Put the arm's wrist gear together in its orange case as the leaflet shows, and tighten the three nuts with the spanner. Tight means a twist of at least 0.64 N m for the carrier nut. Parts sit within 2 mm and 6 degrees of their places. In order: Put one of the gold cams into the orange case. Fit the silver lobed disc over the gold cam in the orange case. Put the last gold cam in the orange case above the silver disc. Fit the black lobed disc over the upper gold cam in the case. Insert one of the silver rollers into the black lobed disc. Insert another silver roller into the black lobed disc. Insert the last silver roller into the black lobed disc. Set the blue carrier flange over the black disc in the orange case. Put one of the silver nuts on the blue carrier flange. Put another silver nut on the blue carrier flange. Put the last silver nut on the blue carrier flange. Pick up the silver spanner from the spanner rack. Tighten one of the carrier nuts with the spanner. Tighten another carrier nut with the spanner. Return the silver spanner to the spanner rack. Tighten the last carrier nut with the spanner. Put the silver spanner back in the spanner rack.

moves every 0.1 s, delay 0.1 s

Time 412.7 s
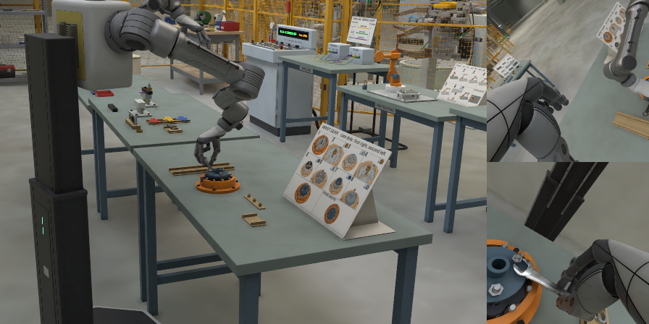C517 R470673825496600499403496477008t516538634i526562635m506563634r489547560e506582760 L450573895500600500402500522104t509510633i525388635m506387635r489387631e348558921

R482493500500480500500t495519493
R474494492500470500500t495519493
R470497484500463500500t495519493e489498528
R470498478500460500500t495519493e489497527
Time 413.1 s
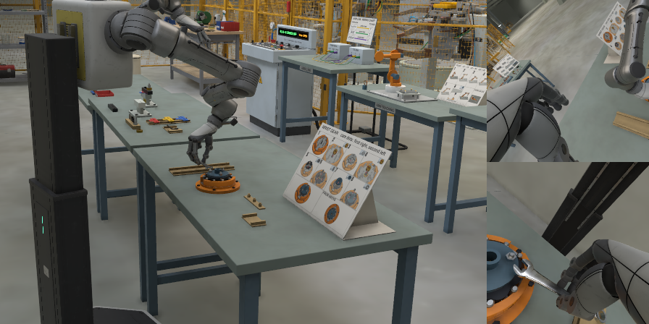C517 R460671823497600498420496440008t516538634i527562635m506563634r489547560e502581769 L450573895500600500402500522104t509510633i525388635m506387635r489387631e348558921

R473500473499459499500t495519493e489499523
R478500470499460499500t495519493e491498519
R483499466499460500500t495519493e493496516
R488499464500459500500t495519493m500493497
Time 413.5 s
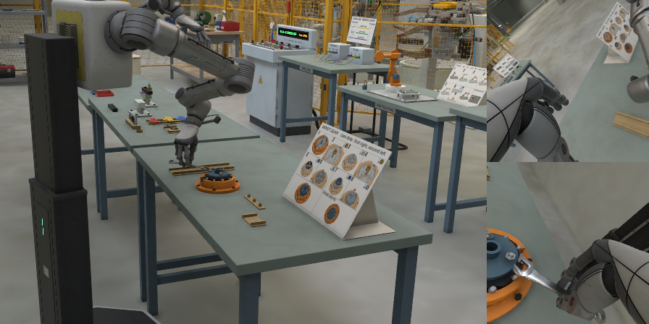C517 R451671811499600497469496405008t516538634i527562635m506563634r489547560e499580777 L450573895500600500402500522104t509510633i525388635m506387635r489387631e349558921

R492499462500459500500t495519493
R498500462499460499500t495519493
R504500463499460499500t495519493
R508500465499462500500t495519493
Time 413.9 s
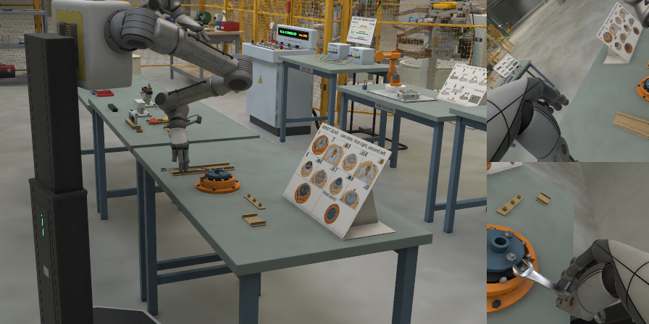C517 R450671796501600497528497404008t516538634i527562635m507563635r489547560e499578779 L450573895500600500402500522104t509510633i525388635m506387635r489387631e349558921

R511501470499466500500t495519493
R514504477500472499500t495519493
R514504484500479499500t495519493
R509502491500488500500t495519493
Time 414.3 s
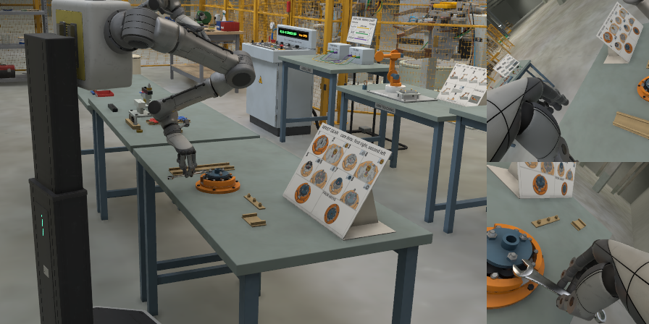C517 R455673786503600498566496425008t516538634i527562635m507563635r489547560e500575779 L450573895500600500402500522104t509510633i525388635m506387635r489387631e349558921

Rt495519493
Rt495519493
R500499499t495519493
Rt495519493
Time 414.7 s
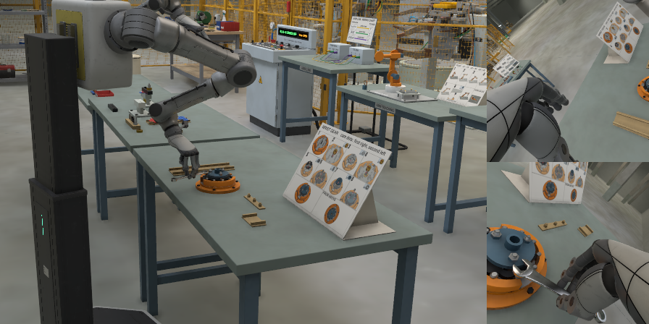C517 R456673786503600498569496427008t516538634i527562635m507563635r489547560e500575779 L450573895500600500402500522104t509510633i525388635m506387635r489387631e349558921

R500499499501501499500t495519493
R499499499502502499500t495519493
R500499500t495519493
R502499500t495519493i497490497
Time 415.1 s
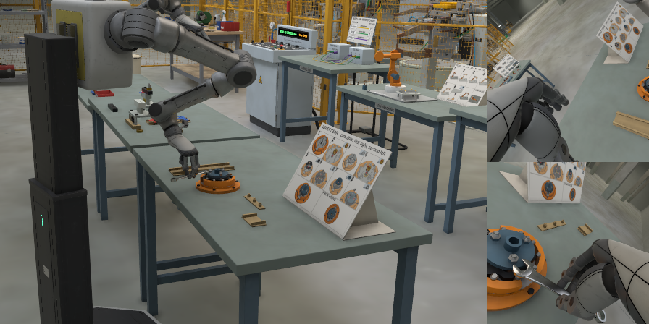C517 R456673786504600499567497426008t516538634i527562635m507563635r489547560e500575779 L450573895500600500402500522104t509510633i525388635m506387635r489387631e349558921

R503500500t495519493
R503500500t495519493
R502499500t495519493i498490496
R502499500t495519493
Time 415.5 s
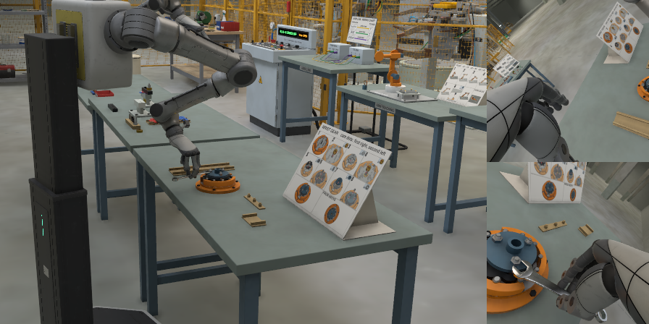C517 R458673787504600499567497426008t516538634i525562636m507563635r489547560e501574779 L450573895500600500402500522104t509510633i525388635m506387635r489387631e349558921

Rt495519493
Rt495519493
Rt495519493
Rt495519493
R500499499t495519493
R502499500t495519493
R504499501t495519493
